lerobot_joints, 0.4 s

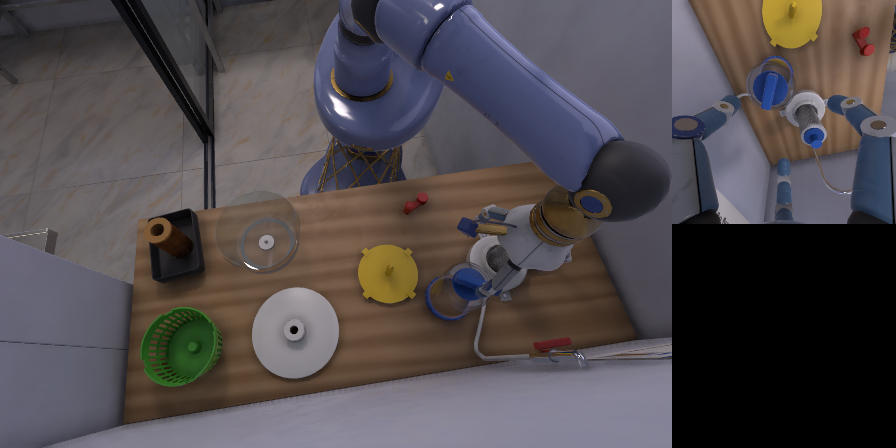R joints -10 47 51 61 -35 86 -104, 526 318 235, 0 0 -100, -92 40 0, 108, tips 0 -62 147, 54 31 147, -54 31 147. Torso joints 506. Base. Camera 734 111 772, -36 -11 -93, -23 97 -3
{"j1.pos": -9.5, "j2.pos": 46.7, "j3.pos": 51.2, "j4.pos": 61.3, "j5.pos": -34.7, "j6.pos": 85.7, "j7.pos": -103.6, "grip.pos": 76, "thumb_x.pos": 0.0, "thumb_y.pos": -62.1, "thumb_z.pos": 146.8, "index_x.pos": 53.7, "index_y.pos": 30.9, "index_z.pos": 146.8, "middle_x.pos": -53.6, "middle_y.pos": 30.8, "middle_z.pos": 146.8, "t1.pos": 505.5, "forward.pos": 0.0, "left.pos": 0.0, "turn_left.pos": 0.0}

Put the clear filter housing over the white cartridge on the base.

{"j1.pos": -5.5, "j2.pos": 50.5, "j3.pos": 53.8, "j4.pos": 62.1, "j5.pos": -38.8, "j6.pos": 84.0, "j7.pos": -119.4, "grip.pos": 78, "thumb_x.pos": 0.0, "thumb_y.pos": -62.9, "thumb_z.pos": 146.7, "index_x.pos": 54.8, "index_y.pos": 31.5, "index_z.pos": 146.6, "middle_x.pos": -54.7, "middle_y.pos": 31.5, "middle_z.pos": 146.7, "t1.pos": 504.9, "forward.pos": 0.1, "left.pos": 0.0, "turn_left.pos": 0.0}
